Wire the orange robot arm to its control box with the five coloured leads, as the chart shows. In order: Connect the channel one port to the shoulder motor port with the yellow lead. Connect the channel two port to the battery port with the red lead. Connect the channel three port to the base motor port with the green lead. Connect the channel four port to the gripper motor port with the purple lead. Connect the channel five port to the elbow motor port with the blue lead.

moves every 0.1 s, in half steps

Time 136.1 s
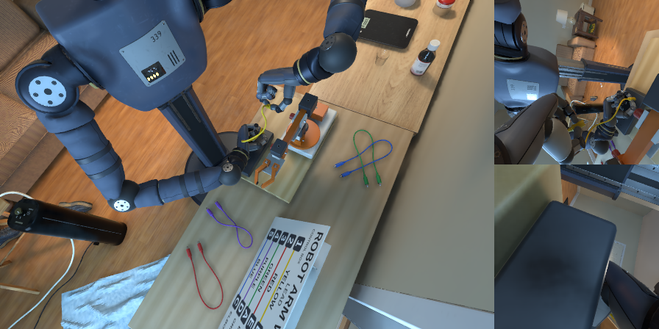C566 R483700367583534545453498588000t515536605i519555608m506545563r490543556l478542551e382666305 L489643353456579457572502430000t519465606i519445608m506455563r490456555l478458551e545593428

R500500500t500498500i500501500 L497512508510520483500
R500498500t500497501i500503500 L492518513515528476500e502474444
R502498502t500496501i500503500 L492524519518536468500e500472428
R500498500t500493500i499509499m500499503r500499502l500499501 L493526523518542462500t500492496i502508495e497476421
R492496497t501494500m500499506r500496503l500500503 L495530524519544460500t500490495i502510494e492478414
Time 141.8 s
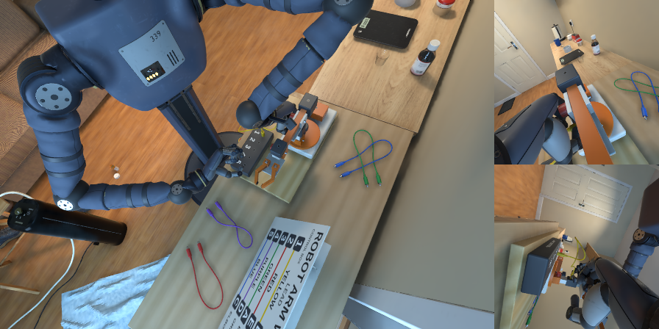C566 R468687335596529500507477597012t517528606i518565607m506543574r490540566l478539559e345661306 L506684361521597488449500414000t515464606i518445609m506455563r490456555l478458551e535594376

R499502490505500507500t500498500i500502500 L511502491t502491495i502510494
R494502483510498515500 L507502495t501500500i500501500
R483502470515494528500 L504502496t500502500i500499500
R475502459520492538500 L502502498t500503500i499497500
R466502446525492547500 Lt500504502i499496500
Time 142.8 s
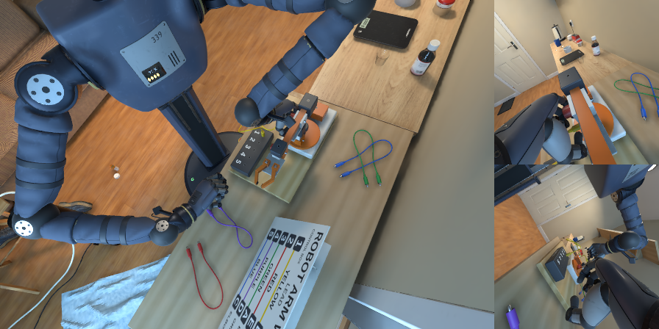C566 R449691310553582521533458584014t517526606i518567607m506543574r490540566l478539559e344637284 L505681361521597487449499414015t516474606i517432608m506457571r490459560l478460555e535592377

R450508410518526556500 L472450501502498516500m500500503
R448508407516530556500 L458448497503498527500m500500502r500499503l501500504
R446508407514536554500 L440452493503496541500r500500502l500500502
R446508405512540550500 L429456488504494555500
R444506405513544546500 L423456483503492561500r500501501
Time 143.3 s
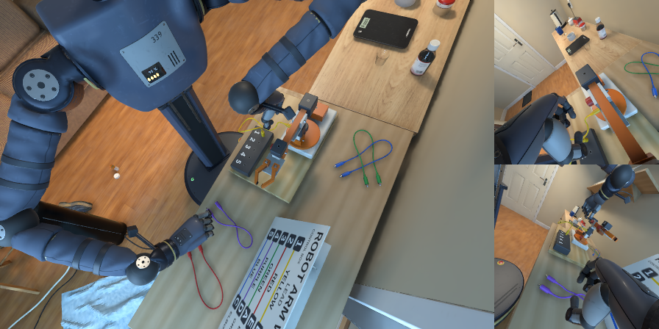C566 R433694285514596525575473561014t517526606i518567607m506543574r490540566l478539559e342626279 L490668360491599490454487412015t517474606i517432607m506457574r490458565l479461559e538586384

R446506405513548542500 L420456481503490565500e514508534
R448508411512548538500 L418454479501488564500r500501501
R453512420510544531500 L418450475499486564500
R461524437509536523500 L419444471499484564500
R473536457506526517500 L419440469497480564500
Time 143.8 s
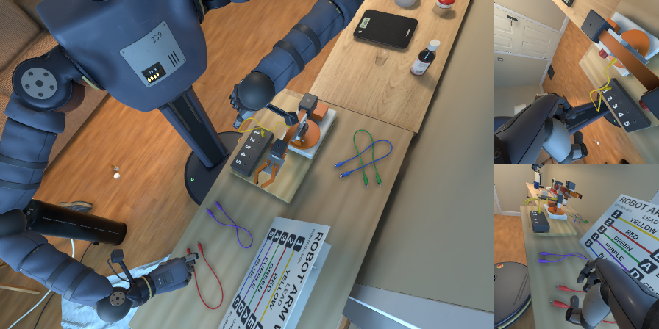C566 R418697262496593536597496522014t517526606i518567607m506543574r490540566l478539559e339622278 L466653354439578487479467408015t517474606i517432607m506457574r490460566l479461560e542591392

R487542476503514510500 L423440465495476562500
R495542491500506504500 L426442461495474560500
R500534500 L430442458493470560500e502544514
R500522500 L435442452493466558500
R500510500 L439446449494462554500
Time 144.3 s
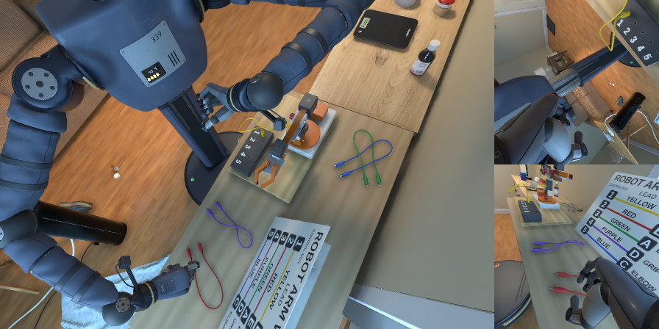C566 R416706259494593537599500515014t517526606i518567607m506543574r490540566l478539559e343626279 L445635342413535464523463410015t517474606i517432607m506457574r490460566l479461560e543602395

R500504502 L444452445494458552500
L451458440497454548500
R500500500 L457468437499450542500
L465480436504448537500
L472490432506444533500
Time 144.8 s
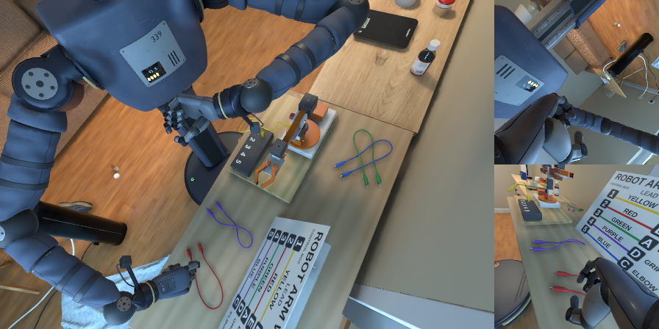C566 R417707259494593537599500515014t517526606i518567607m506543574r490540566l478539559e343626279 L433623324430501428570481431015t517474606i517432607m506457574r490460566l479461560e541616395

L478504431509442527500
L481520433516442522500
L485538436522442517500
L491554439527444511500e473468420
L494570443534448504500e464468413
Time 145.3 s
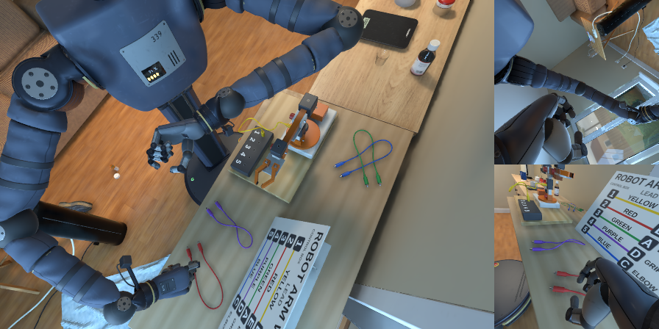C566 R417707259494593537599500515014t517526606i518567607m506543574r490540566l478539559e343626279 L430630305476506403597504476015t517474606i517432607m506457574r490460566l479461560e535616382

L496582449541452497500e454470410
L496586461541460493500e453474420
L497578471537468492500e455480434
L498558480529478495500e465486454
L497538488519486496500e475492469
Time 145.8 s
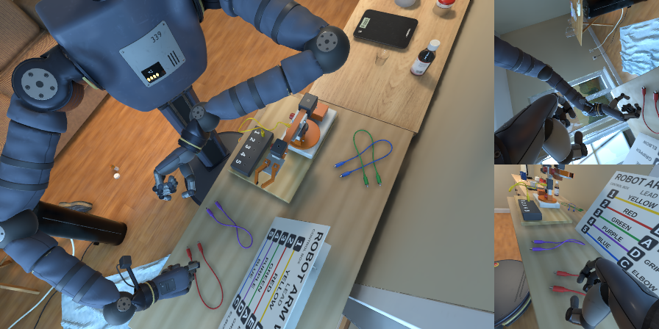C566 R416707259494593537599500515014t517526606i518567607m506543574r490540566l478539559e343626279 L430651295509539408599501511015t517474606i517432607m506457574r490460566l479461560e524610363

L498520496e484494482
L500506500504498498500e495496493
Le500500500
L500498502500500500500
hold
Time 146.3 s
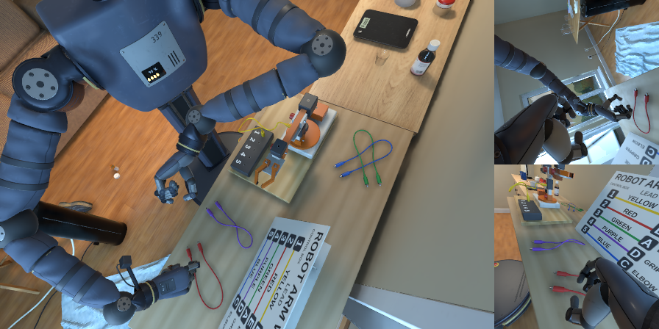C566 R417707259494593537599500515014t517526606i518567607m506543574r490540566l478539559e343626279 L430653294513542410599499514015t517474606i517432607m506457574r490460566l479461560e522610361

R500502502
R497508510
R494516519 L500500500
R491524529
R488528533
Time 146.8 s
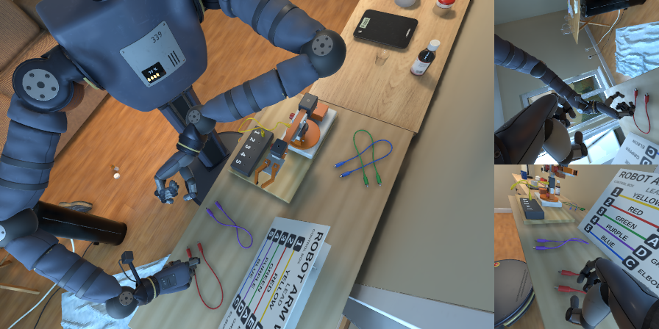C566 R415710263494593537599500515014t517526606i518567607m506543574r490540566l478539559e341627280 L430653294513542410599499514015t517474606i517432607m506457574r490460566l479461560e522610361

R491528527
R494524513
R495518506
R496512500
R494508499
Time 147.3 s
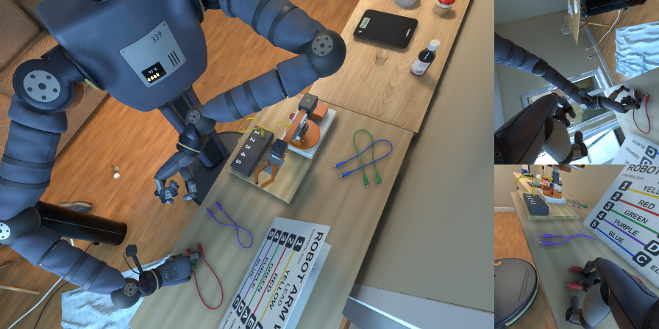C566 R414716267494593537599500515014t517526606i518567607m506543574r490540566l478539559e340629281 L430653294513542410599499514015t517474606i517432607m506457574r490460566l479461560e522610361

R492506499500498500500
R492504499
R494502499
R496502500
hold
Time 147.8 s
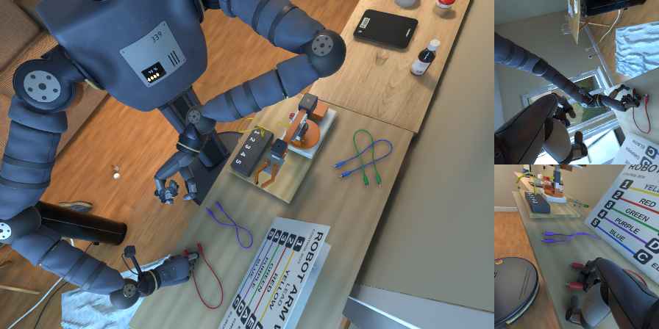C566 R412717266494593537599500516014t517526606i518567607m506543574r490540566l478539559e340629281 L430653294513542410599499514015t517474606i517432607m506457574r490460566l479461560e522610361

hold
Rt500500501
Rt500504500i500495500
hold
Rt500504500i500495500
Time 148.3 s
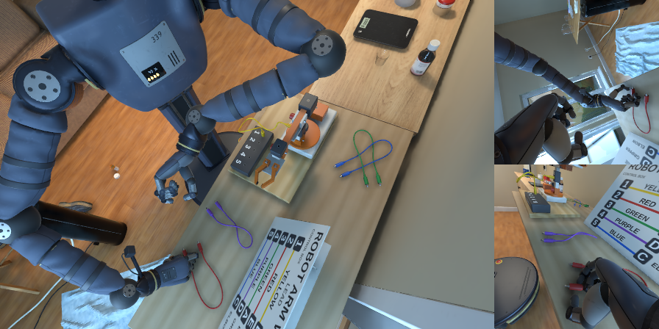C566 R412717266493593537599501516011t518528606i518565608m506543574r490540566l478539559e340629281 L430653294513542410599499514015t517474606i517432607m506457574r490460566l479461560e522610361

Rt500503500i501495500
hold
Rt500502500i501495500
R500500500t500503500i500495500
Ri500495500
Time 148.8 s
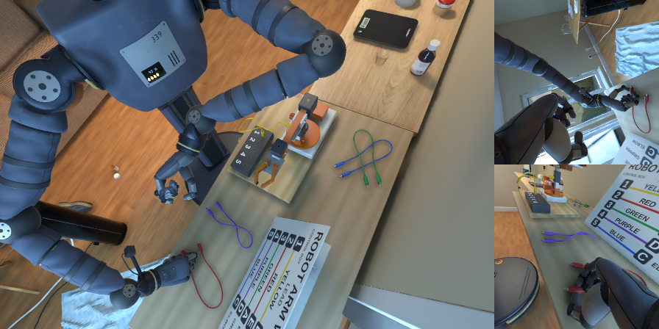C566 R412717267493593537599500516003t518532606i519558608m506543574r490540566l478539559e340629281 L430653294513542410599499514015t517474606i517432607m506457574r490460566l479461560e522610361

Rt500500499i500499499
Rt500503498i500497498m500500498r500500498l501500499
Rt500506497i501495496m500500497r500500497l501500497
Rt501504498i501496498m500500497r500500497
Rt500501499i500498499m500500497r500500497l501500497
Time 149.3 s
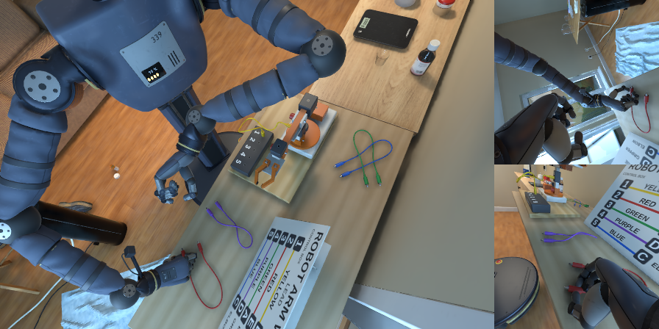C566 R412717266493593537599500516001t518534606i519557607m506543571r490540563l479539557e340629281 L430653294513542410599499514015t517474606i517432607m506457574r490460566l479461560e522610361

Rm500500497r500500497
Rm500500497r500500497l500500498
Rt500502499i501497499m500500497l500501498
hold
R500496500t500505498i501495498m500501498r500501499l500501499 L504494496
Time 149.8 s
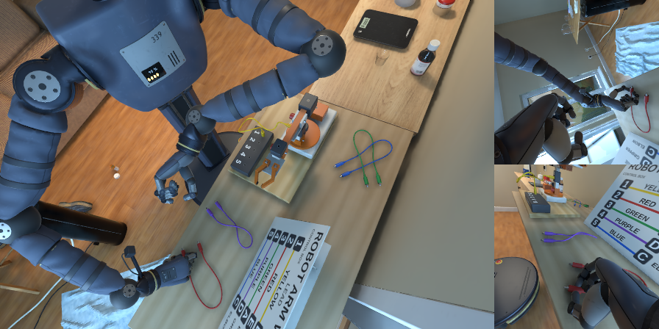C566 R412717266494593537599500516001t518534606i519557607m506543566r490540560l479540554e340629281 L430653294513542410599499514015t517474606i517432607m506457574r490460566l479461560e522610361

R500490502t500506497i501493497m500501498r500501498l500501498 L512484487
R500480502m500501498 L519472478
R500472500t500507497i501493497m500501498r499501498 L524464470e510456503
R500460500498500498500m500501498l500501499 L524464470500500502500e511454505
R502448500496496496500 L519468476
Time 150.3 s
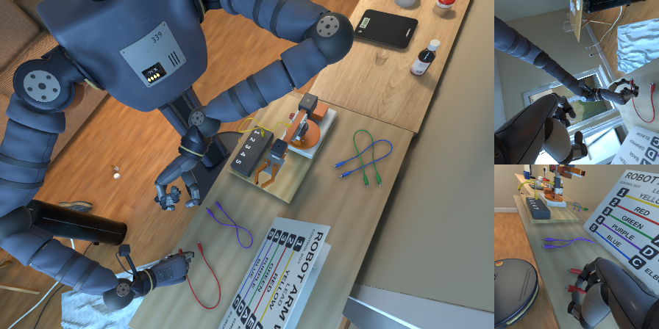C566 R412711267494593536599500516001t518534606i519556607m506545563r490541557l479541552e337626281 L435646288512543410599500514015t517474606i517432607m506457574r490460566l479461560e524601362

R504436498495494493500r500501499 L514478483
R506426501491492491500 L507490493
R508412501487490488500
R508400501483486486500
R508390501480484484500
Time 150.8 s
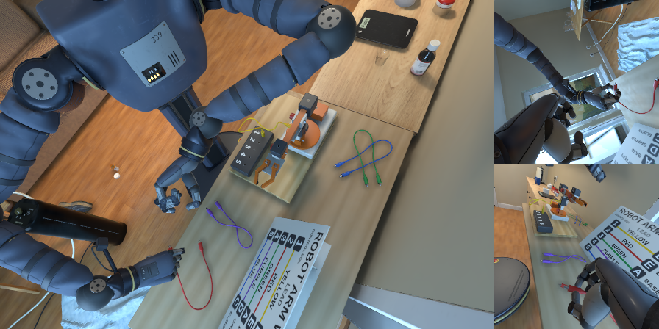C566 R414686266501597524596492527002t518534606i519556608m506545563r490542556l478542551e329615282 L437643286512542410599500514015t517474606i517432607m506457574r490460566l479461560e525598362

R510386501478482481500t500508496r500501499
R512382501476480479500t500510495i502491495
R514380500472476477500t500511494i502490494
R514378500471474474500t501512493i502488493
R514378500469474474500t501514492i501487492
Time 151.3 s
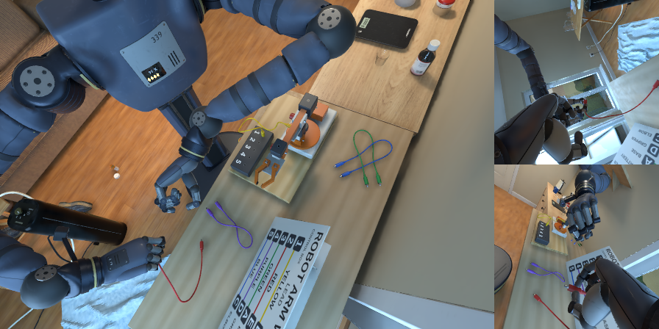C566 R418653265520598499585483550000t518535606i519555608m506545563r490543556l478542551e321605286 L437643286512542410599500514015t517474606i517432607m506457574r490460566l479461560e525598362

R514378500469474472500t501515491i502486491
R516378500469474472500t501515492
R516380500469474472500
R514380498469474474500
R514382498469474474500
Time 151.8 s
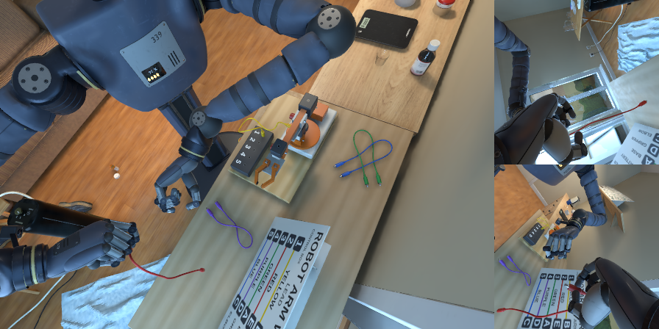C566 R423619264546586479565484574000t518536606i519555608m506545563r490543556l478542551e319600288 L437643286512542410599500514015t517474606i517432607m506457574r490460566l479461560e525598362

R514386498469476474500t500512493i502487492
R512394497471478474500t500513492i502486491e516490486
R512402497474478477500t500512493i502487492e520490482
R512414499478480481500t500511494i501489493
R510428497480484484500t500506497i501493496m500500499l500500499
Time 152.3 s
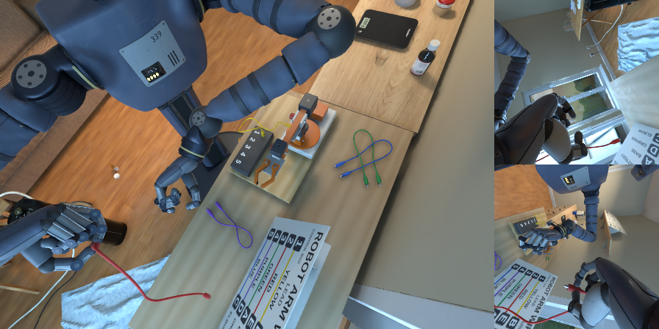C566 R427592263568568471545493589000t518535606i524555608m506545563r490543556l478542551e324598283 L437643286512542410599500514015t517474606i517432607m506457574r490460566l479461560e525598362

R508440497483488486500
R506450499487490488500
R504462498489492491500
R504472500493494493500m500500501l500500501
R502484500496496496500
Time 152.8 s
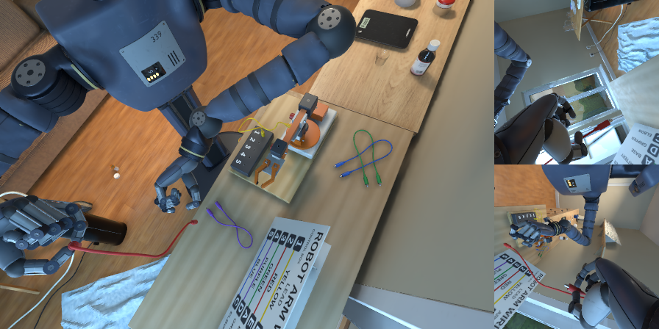C566 R429580263576558470538499593000t518535606i520555608m506545562r490543555l478542551e329597280 L437643286512542410599500514015t517474606i517432607m506457574r490460566l479461560e525598362

R502492500
R500498500498500500500
hold
hold
hold
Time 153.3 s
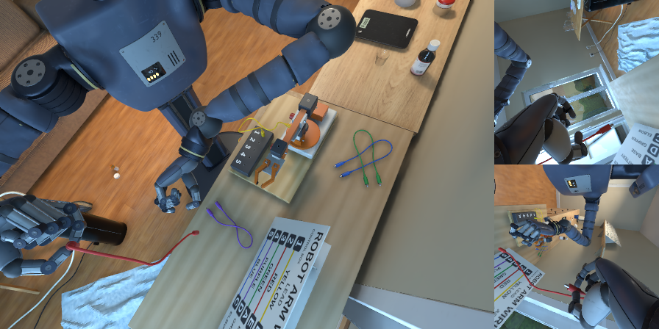C566 R429580262576557470537500593000t518535606i520555608m506545563r490543556l478542551e330597280 L437643286512542410599500514015t517474606i517432607m506457574r490460566l479461560e525598362

hold
hold
hold
hold
hold
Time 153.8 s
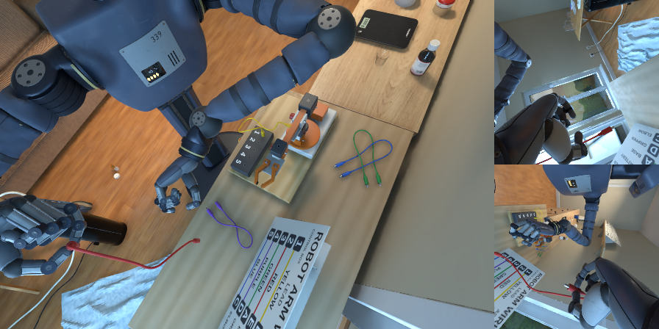C566 R429580262576557470537500593000t518535606i520555608m506545563r490543556l478542551e330597280 L437643286512542410599500514015t517474606i517432607m506457574r490460566l479461560e525598362

hold
hold
hold
hold
hold
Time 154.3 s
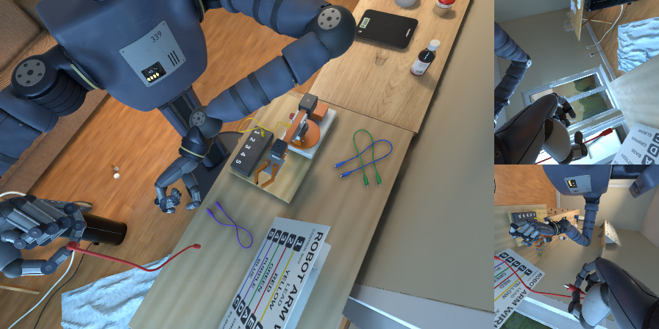C566 R429580262576557470537500593000t518535606i520555608m506545563r490543556l478542551e330597280 L437643286512542410599500514015t517474606i517432607m506457574r490460566l479461560e525598362

hold
hold
hold
hold
Rt502506497
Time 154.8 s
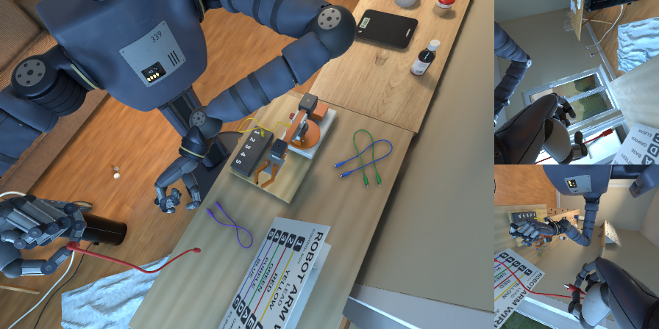C566 R429580262576557470537500593000t518535606i520555608m506545563r490543556l478542551e330597280 L437643286512542410599500514015t517474606i517432607m506457574r490460566l479461560e525598362

hold
hold
hold
hold
hold
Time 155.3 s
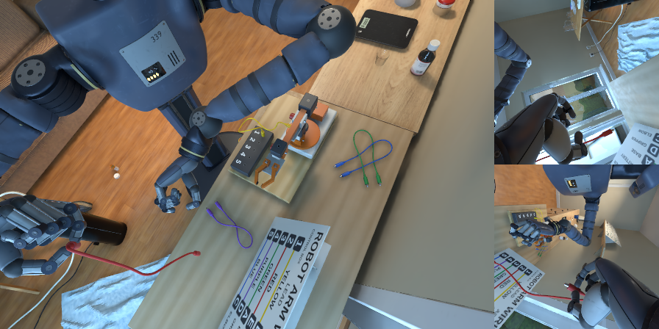C566 R429580262576557470537500593000t519535606i520555608m506545563r490543556l478542551e330597280 L437643286512542410599500514015t517474606i517432607m506457574r490460566l479461560e525598362

hold
hold
hold
hold
hold
